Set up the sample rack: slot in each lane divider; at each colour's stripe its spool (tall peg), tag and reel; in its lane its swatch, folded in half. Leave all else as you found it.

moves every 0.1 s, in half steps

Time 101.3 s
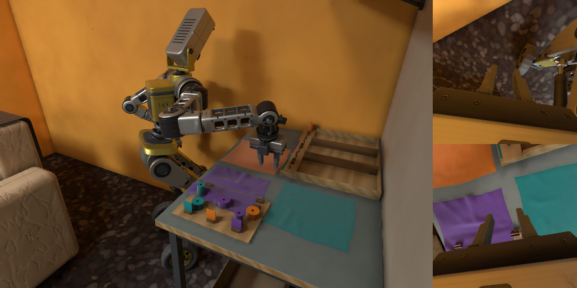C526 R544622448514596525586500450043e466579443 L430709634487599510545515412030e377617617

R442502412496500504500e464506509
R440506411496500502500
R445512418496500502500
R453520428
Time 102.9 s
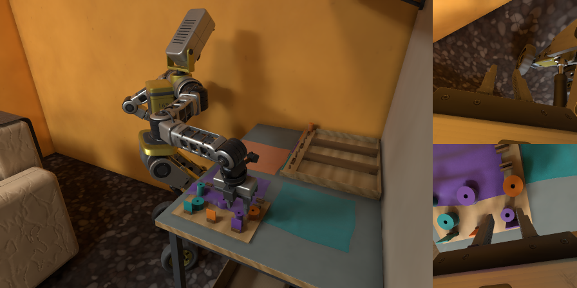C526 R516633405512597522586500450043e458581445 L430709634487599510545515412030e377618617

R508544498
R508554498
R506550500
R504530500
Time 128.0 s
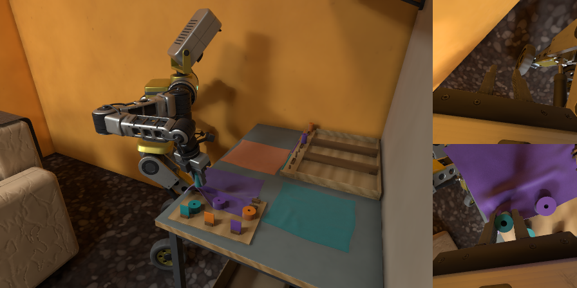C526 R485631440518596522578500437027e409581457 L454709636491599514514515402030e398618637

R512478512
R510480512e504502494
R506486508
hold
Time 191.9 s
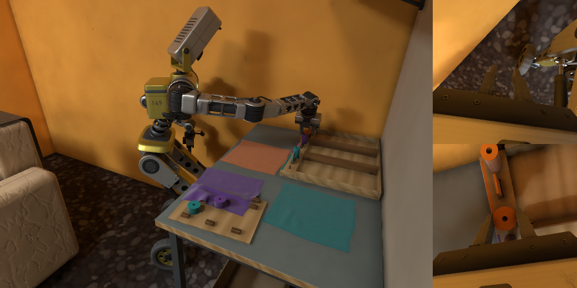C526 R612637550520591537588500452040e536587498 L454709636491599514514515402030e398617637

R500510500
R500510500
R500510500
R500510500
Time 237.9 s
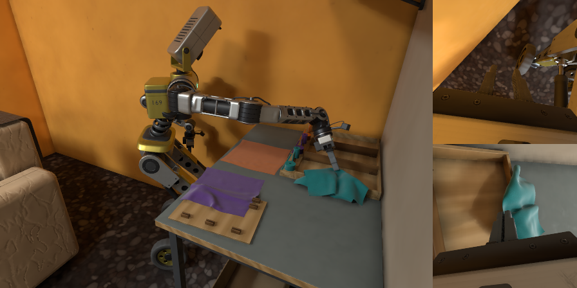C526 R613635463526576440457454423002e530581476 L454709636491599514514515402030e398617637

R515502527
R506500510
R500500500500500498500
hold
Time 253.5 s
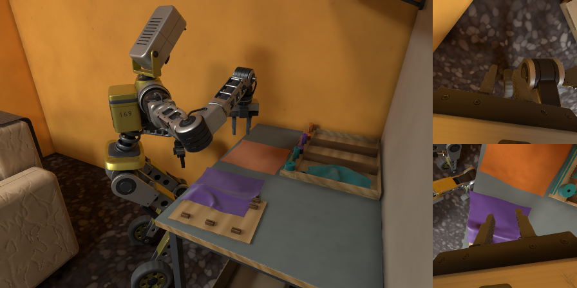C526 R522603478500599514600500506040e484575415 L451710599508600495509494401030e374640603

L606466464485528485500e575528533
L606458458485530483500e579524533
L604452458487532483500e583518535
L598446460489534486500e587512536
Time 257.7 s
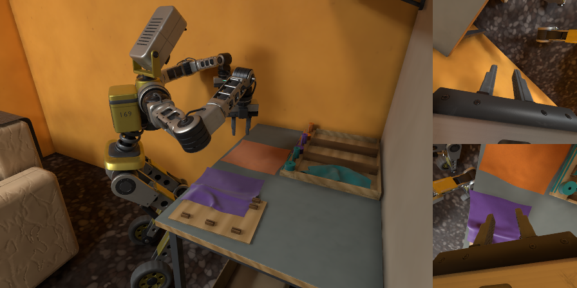C526 R522603476500599514600500504040e482575414 L511608594500600500400500495030e461571643

R500500498 L502500498 B508500455
B510499444
R498500498 B511499435
L500500498500502500500 B513499429
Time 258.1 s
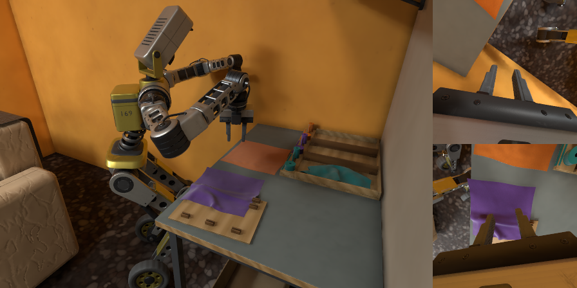C526 R516603461502599514599500488040e467576406 L525608579500600500401500511030e482571635

B513499426
B513499425
B513499427
B512500432
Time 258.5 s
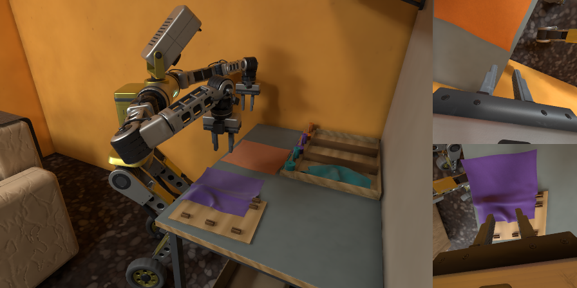C526 R504603442505599513594500466040e444576399 L539608555500600500406500534030e510571619

B510500440
R500500500 B508500450
B507499462
L500500502 B505499476
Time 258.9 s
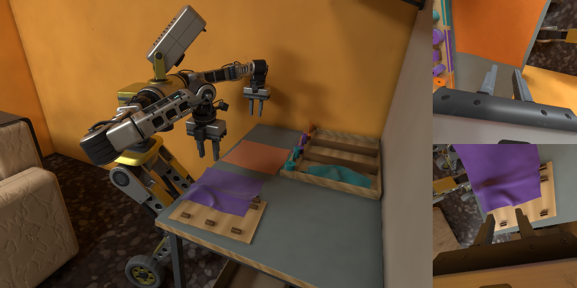C526 R493604431507599512588500452040e427576398 L545608537500600500412500548030e527571605

R502500502 B502500490
L500500504500498500500
hold
L500500500
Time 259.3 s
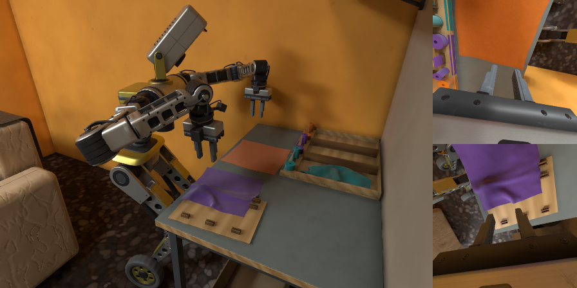C526 R492603430507599512587500451040e426576398 L546608536500600500412500548030e528571604

hold
hold
hold
R521508533498500500505 L504508502500500500515
R539516564498500502500 L510516504
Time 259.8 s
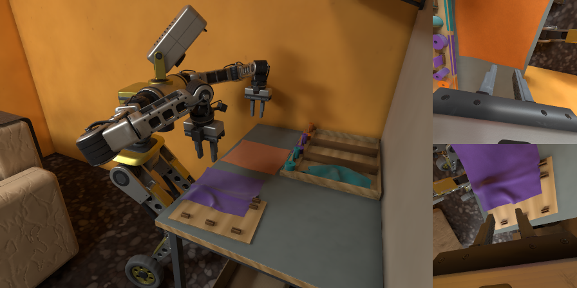C526 R494604432507599511587499450042e428575398 L546608536500600500413500549044e528571604

R549522578498498504500 L514522507
R547522574498498502500 L514520505
R543522574496500500500 L514518505
R543524574496500500500 L514520505
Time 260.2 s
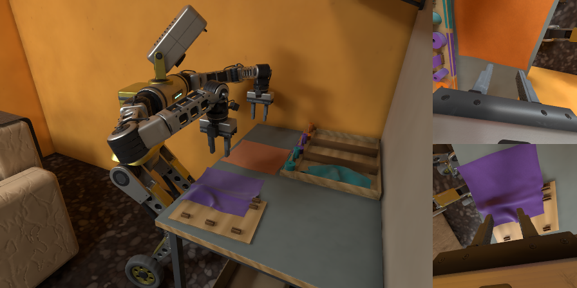C526 R504609448505599509587500451045e447575400 L549612537500600500413500549045e528574604

R545526574498500502500e585496525 L514520507
R549524572498500502500e587494534 L512518506
R549522574498498502500e586498540 L512516504500498500500
R545524574498498502500e580502543 L514518503
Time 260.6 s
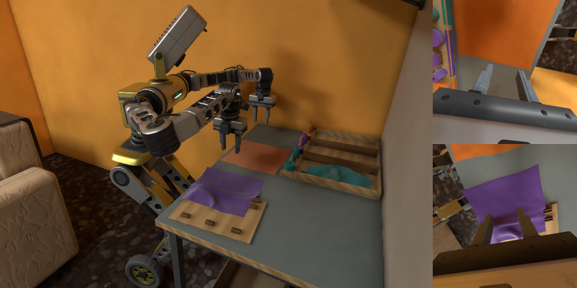C526 R514614464503600507588500452045e466574407 L552617538500600500412500548045e528575605

R541528564498500502500 L514524503
R536532553496500502500 L514532505
R532534547496500500500 L514534505
R532536547496500500500 L512536504
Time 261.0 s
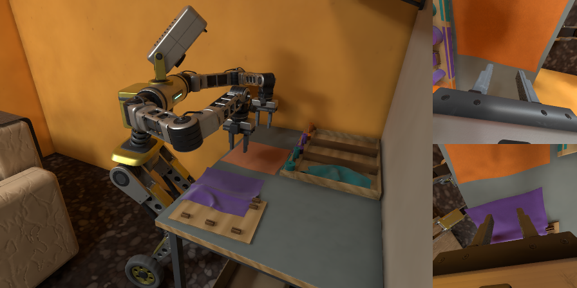C526 R522621477502600504588500452045e480576416 L555623539500600500412500548045e528579605

R532536547496500502500 L512536502
R530536547 L512534502
R532534547498500502500 L512534502
R530534545496500502500 L510534502
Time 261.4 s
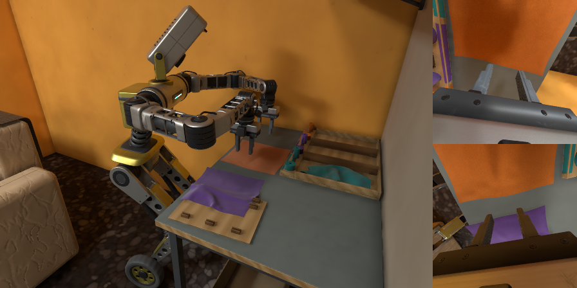C526 R528628487500600501588501452045e489579426 L557630540500600500412500548045e528582605

R521540531 L506534502
R511544516 L500532500e500506498
R506546508 L498534498
R504540508 L498532498
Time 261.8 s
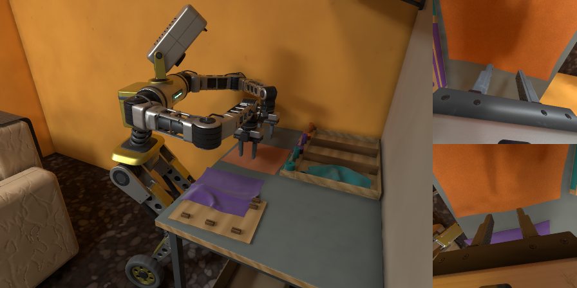C526 R532637492500600500588500452045e493583432 L558638540500600500412500548045e528584605

R500526504 L498520500
hold
L500500500
hold
R500500500
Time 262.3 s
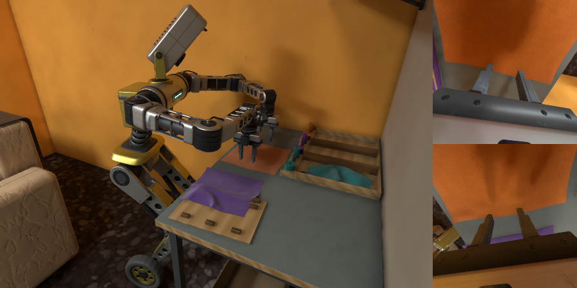C526 R532641493500600500588500452045e493585432 L558640540500600500412500548045e528586605

R500506500 L502508500
R502512502 L504516500
R502516502 L504520502
R500516502 L504520502
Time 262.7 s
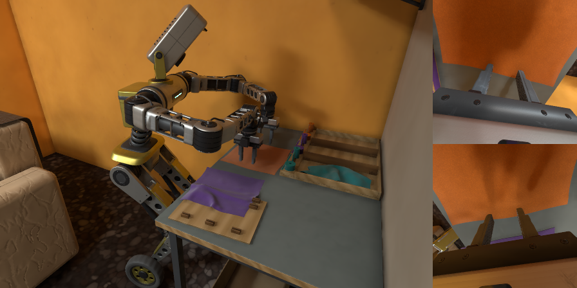C526 R532643493500600500588500452045e493586432 L558643540500600500412500548045e528587605

R500518502 L502522500
R502518500 L502520498
R500512500 L502512498
hold
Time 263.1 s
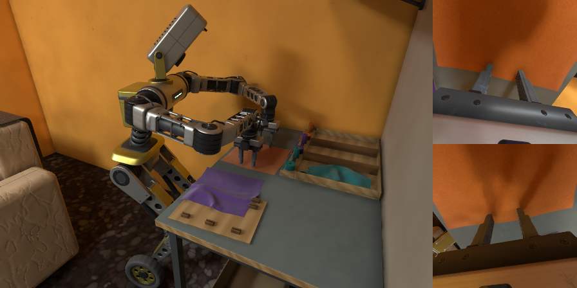C526 R532646493500600500588500452045e493588433 L559647540500600500412500548045e527589605

hold
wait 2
R500502500 L500502500
R500504500 L500504500
R500506500 L500506502
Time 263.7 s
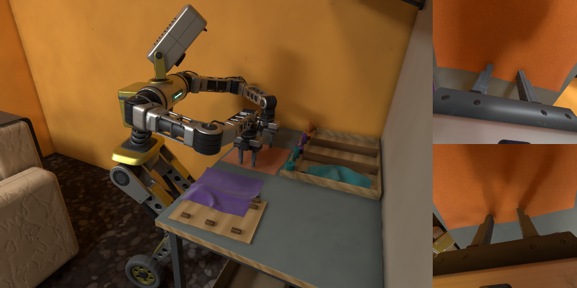C526 R532647493500600500588500452045e493588433 L559647540500600500412500548045e527589605

R500506500 L500506500
R500506500 L500506500
hold
R502504500 L500506500
R502506500
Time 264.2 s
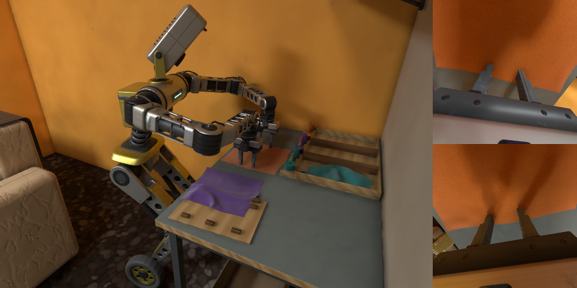C526 R532648493500600500588500452045e493588433 L559648540500600500412500548045e527589605

hold
hold
R500504500502500500490 L500506500500500500490
R500504500502500500490 L500506500500500500490
R500504500500500500490 L500506500500500500490
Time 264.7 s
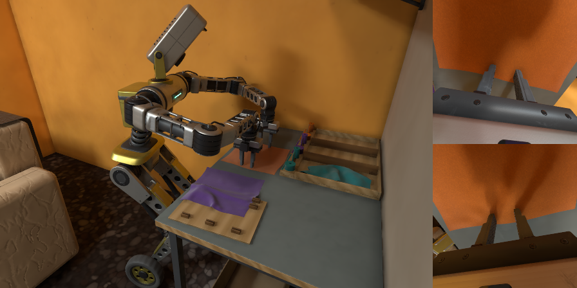C526 R532648493500600501588500452035e493589432 L559648540500600500412500548035e527589604

R500506500500500500490 L500504500500500500490
R500506500500500500490 L500504500500500500490
R500504500500500500490 L500506500500500500490
R500504498500500500492 L500506500500500500490
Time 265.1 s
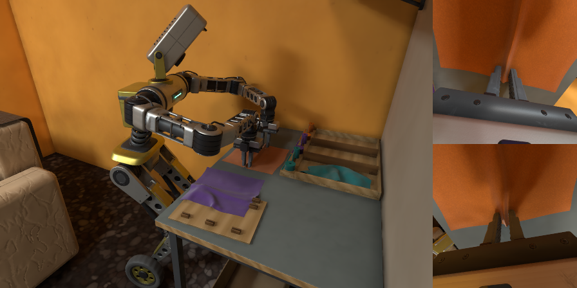C526 R532648493500600500588500452016e493588432 L559648540500600500412500548016e527589604

R500504498500500500492 L500504500500500500492
R500506500500500500495 L500504502500502500494
hold
L500506500
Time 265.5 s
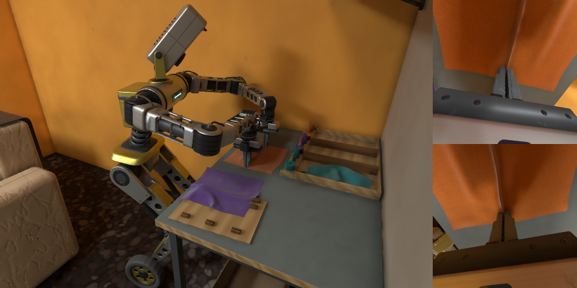C526 R532648493500600500588500452002e493589432 L559648540501600500412501548003e527589605

R500504498
hold
hold
R500506500
hold
hold
hold
R500504498
hold
L500504502
R500506500
hold
L500506500
R500504498
hold
hold
R500506500
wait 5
R500504498
hold
L500504502
R500506500
hold
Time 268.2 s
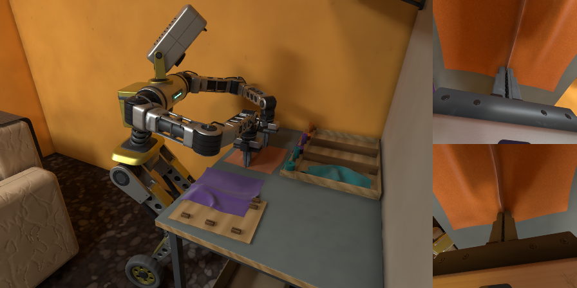C526 R532648493500600500588500452002e493589432 L559648540501600500412501548003e527589605

L500506500
hold
R500504498
hold
R500506500
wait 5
R500504498
hold
hold
L500504502
hold
hold
R498486500 L492486502502498502500
R496468502500500502500 L486466505502498504500
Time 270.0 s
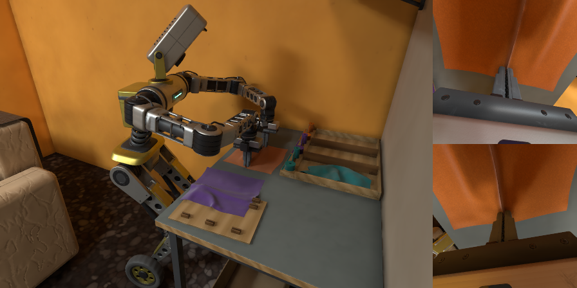C526 R532647493500600500588500452002e493588432 L558647540500600501412500548003e527589605

R490458506502500506500 L484454507502498506500
R484460509504500510500 L482456507504500508500
R484460509506500510500 L482458507506500510500
R482456509506500510500 L482458509506500510500
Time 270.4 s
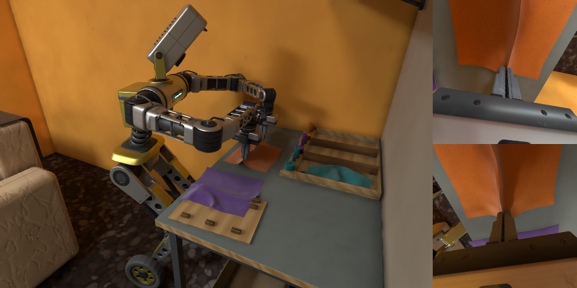C526 R529638495495600503588506452002e493585432 L554637541495600503412494547003e528585605

R473454513506500512500 L473458515508500512500
R463456519507500514500 L463458521507500514500
R459456522507500514500 L459454522507500514500e498472512
R459456522507500514500e502498502 L459454524509500514500e498460512
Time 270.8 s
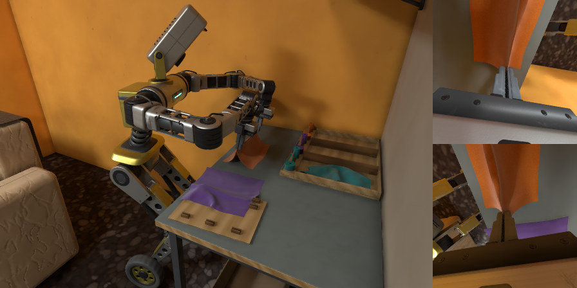C526 R522628498486599508587516453002e493582432 L547628545485599508413483547003e527581607

R461464520507500514500e502488502 L463460525509500514500e496456510
R461472518507500514500 L465468523507500514500e494460512
R463474519507500514500 L465474521505500514500e494466510
R467476519508500512500 L467478519506500512500e494470510
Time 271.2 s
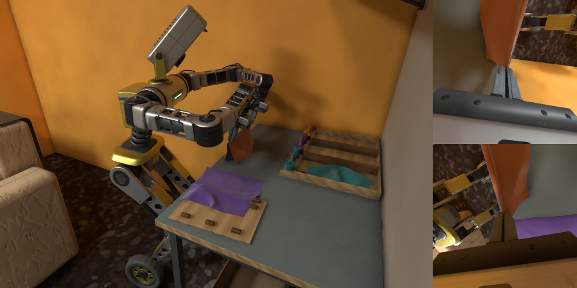C526 R514621503476596513584527454002e494580433 L539620550475596513415472545003e526572610

R479486513504500508500 L480488511e496482504
L492496504502500502500
hold
hold
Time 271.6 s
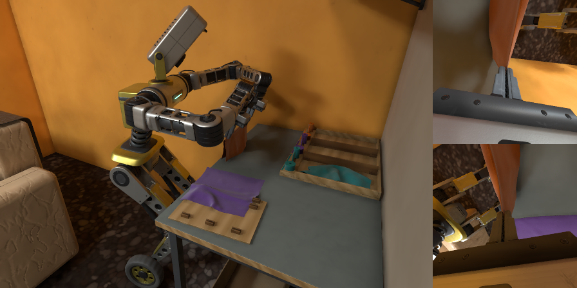C526 R511619504472595514583531454002e494581433 L537619551473595515416469545003e525570610

R500500500
hold
hold
hold
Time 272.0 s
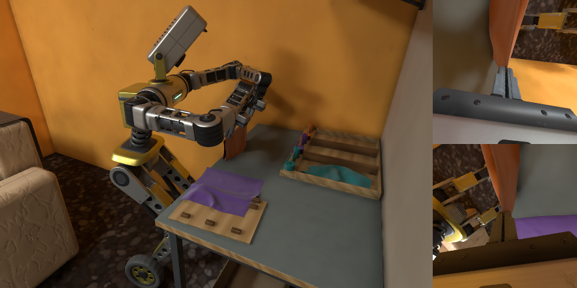C526 R511619504472595514583531454002e494580433 L537619551473595515416469545003e525570610

hold
hold
hold
hold
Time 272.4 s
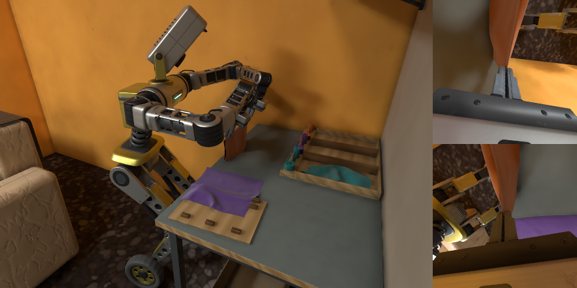C526 R511619504473595514583531454002e494580433 L537619551473595515416469545003e525570610

hold
hold
hold
hold
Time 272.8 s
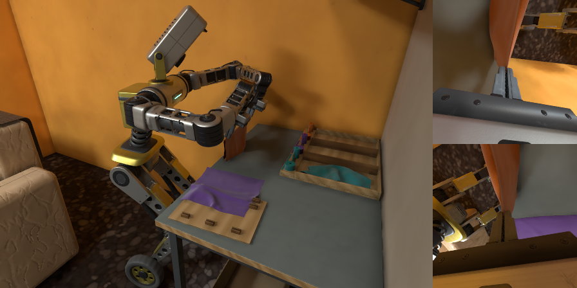C526 R511619504473595514583531454002e494580433 L537619551473595515416469545003e525570610

hold
hold
hold
hold
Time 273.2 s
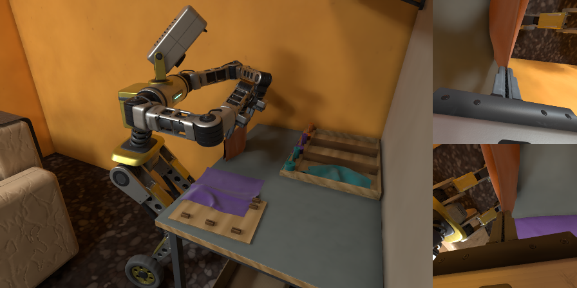C526 R511619504473595514583531454002e494580433 L537619551473595515416469545003e525570610

hold
R500514500 L500514500
R500526500 L500526500
R508526496502500504500 L510526494502500504500
